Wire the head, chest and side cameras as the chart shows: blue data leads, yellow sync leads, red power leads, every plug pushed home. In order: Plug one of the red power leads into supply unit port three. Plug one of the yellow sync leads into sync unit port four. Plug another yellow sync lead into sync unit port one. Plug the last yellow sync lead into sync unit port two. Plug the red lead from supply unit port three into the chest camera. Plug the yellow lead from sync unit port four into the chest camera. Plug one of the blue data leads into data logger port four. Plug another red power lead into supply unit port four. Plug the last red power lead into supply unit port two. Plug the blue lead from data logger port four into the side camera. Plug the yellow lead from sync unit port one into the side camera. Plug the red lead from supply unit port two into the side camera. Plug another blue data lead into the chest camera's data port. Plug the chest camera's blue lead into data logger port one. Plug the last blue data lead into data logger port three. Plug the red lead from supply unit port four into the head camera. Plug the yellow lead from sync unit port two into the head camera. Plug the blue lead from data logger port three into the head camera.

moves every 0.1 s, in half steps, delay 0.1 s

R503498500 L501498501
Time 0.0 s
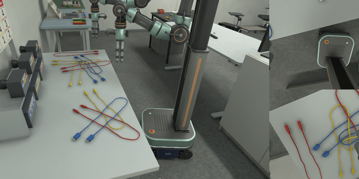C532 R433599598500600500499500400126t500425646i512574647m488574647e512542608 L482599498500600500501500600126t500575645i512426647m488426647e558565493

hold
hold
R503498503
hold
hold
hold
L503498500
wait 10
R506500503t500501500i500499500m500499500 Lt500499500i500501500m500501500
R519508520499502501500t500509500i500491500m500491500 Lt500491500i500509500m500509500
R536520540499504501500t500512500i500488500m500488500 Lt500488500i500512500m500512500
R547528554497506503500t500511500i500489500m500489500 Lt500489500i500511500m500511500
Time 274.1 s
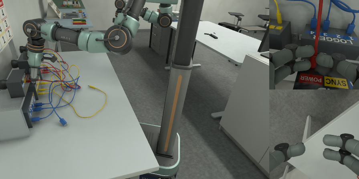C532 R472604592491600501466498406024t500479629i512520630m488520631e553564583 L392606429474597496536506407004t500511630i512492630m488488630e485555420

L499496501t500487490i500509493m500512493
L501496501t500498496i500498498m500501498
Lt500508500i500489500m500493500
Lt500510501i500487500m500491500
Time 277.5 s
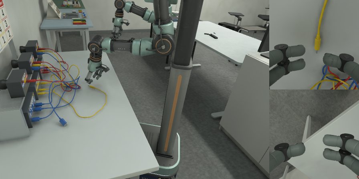C532 R471604592492600501466498406024t500479629i512520630m488520631e553564583 L446632482483596521455511412024t500521629i512480631m488480631e533565453

L494522500t500496499i500503499m500503499
L490542501t500497501i500503500m500503500
L490548501t500497498i500503498m500503498
L490542501501500501500t500493496i500506497m500507497
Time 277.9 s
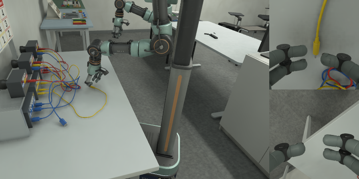C532 R471604592492600501466498406024t500479629i512520630m488520631e553564583 L444640482483596521455512412016t500517629i512484630m488484630e530565453

L496536501t500500499i500501500m500502500
L501526501t500498499i500503499m500503499
L504516501t500504503i500498502m500497502
hold
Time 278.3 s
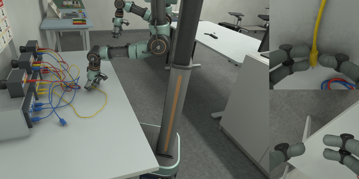C532 R471604592492600501466498406024t500479629i512520630m488520631e553564583 L443646482483596522455512412012t500515628i512486629m488486630e528566453

hold
Li500497502
Lt500496501i500503501m500504500
L506500497t500495501i500504501m500505500
L510502496m500505500
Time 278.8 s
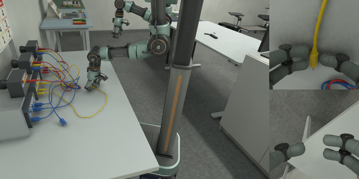C532 R471604592492600501466498406024t500479629i512520630m488520631e553564583 L444645482482596522455512412008t500513629i512488630m488488631e528566453

Lt500496500i500505500m500505500
Lt500502500i500504501m500501500
Lt500495496i500504498m500505497
Lt500488491i500509494m500510493
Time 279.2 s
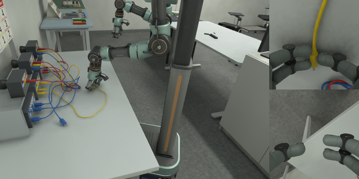C532 R472604592492600501466498406024t500479629i512520630m488520631e553564583 L444645482482596522455512412006t500512629i512490630m488489631e529566453

Lt500483488i500512492m500514491
hold
Lt500487492i500510495m500512494
L501500499t500496497i500504498m500504498
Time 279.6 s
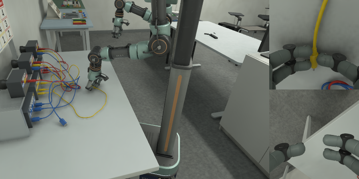C532 R471604592492600501466498406024t500479629i512520630m488520631e553564583 L444645482482596522455512412005t500512629i512490629m488489630e529566453

L500498500t500501500i500499500m500499500
L501498501t500503500i500498500m500498500
L504498501t500504500i500496500m500496500
L506500500t500504500m500496500
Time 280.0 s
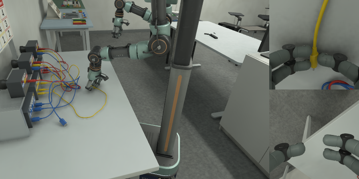C532 R471604592492600501466498406024t500479629i512520630m488520631e553564583 L445645483483596522455512412010t500515629i512488630m488487630e529566453

Li500497500
L501502499
hold
L501500499
hold
Lt500497501i500503501m500504500
Lt500496501m500505500
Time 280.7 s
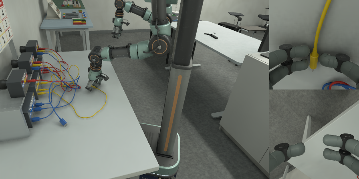C532 R471604592492600501466498406024t500479629i512520630m488520631e553564583 L445645483483596522455512412013t500516628i512486629m488485630e529565453

Lt500496501i500504501
Lt500496501i500504501m500505500
Lt500501501i500504501m500501500
Lt500502500i500501501
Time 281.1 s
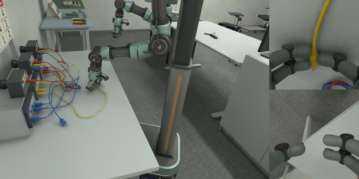C532 R472604592492600501466498406024t500479629i512520630m488520631e553564583 L445645483483596522455512412006t500512630i512489630m488489631e529565453

Lt500495496i500504498m500506497
Lt500487491i500509494m500511493
Lt500482488i500513492m500514491
L501496499i500513492m500515490
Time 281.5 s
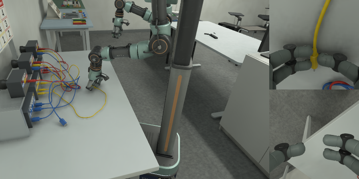C532 R471604592492600501466498406024t500479629i512520630m488520631e553564583 L445645483483596522455512412005t500512629i512491629m488489631e529565453

L500474500m500516491
L499448501i500512493
L501426499501498499500t500486491i500509495m500513493
L510420490504494499500
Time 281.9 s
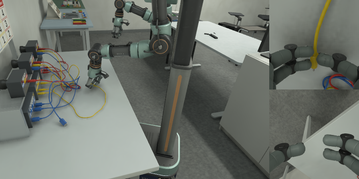C532 R471604592492600501466498406024t500479629i512520630m488520631e553564583 L445636483483596522455512411004t500512629i512492629m488489631e531565453

L519426462509484497500i500510495
L526436438513476496500t500484489i500511494m500515492
L525448428513472496500t500482487i500513492m500516490
L517456431511474497500i500514492m500517490
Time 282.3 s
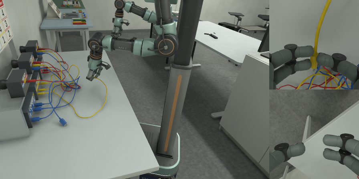C532 R471604592492600501466498406024t500479629i512520630m488520631e553564583 L449622472481595526469519407004t500512630i512492630m488489631e537562436

L510458432508476500500
L504460435506478500500t500484489i500511493m500515491
L498462441503482500500t500486491i500510495m500513493
L497464442501484499500
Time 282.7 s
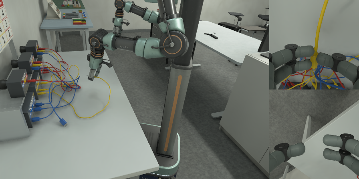C532 R471604592492600501466498406024t500479629i512520630m488520631e553564583 L450615460478594527483524404004t500512630i512492630m488489631e535551409

L494468445500484500500
L491470445500484500500
L485472450500484500500
L478472454500484500500
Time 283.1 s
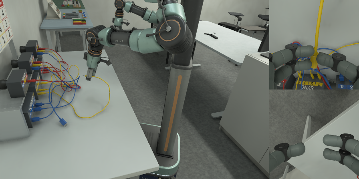C532 R471604592492600501466498406024t500479629i512520630m488520631e553564583 L448608449475594524494524403004t500512630i512492630m488490631e525534389

L465472456501482501500
L450472448500478500500
L427478445500474500500
L406480443499472501500
